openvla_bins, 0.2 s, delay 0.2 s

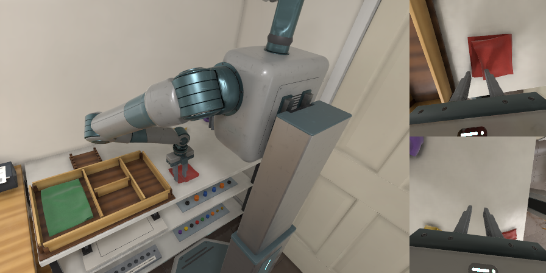R 45 -61 1438, -9 94 33, 32 34 -88, 34. L -127 207 1160, -7 80 59, 80 -31 52, 40. Base. Camera 855, 12 -82 -56

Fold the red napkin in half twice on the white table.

128 128 128 128 128 128 67 128 131 130 128 128 128 80 128 128 128
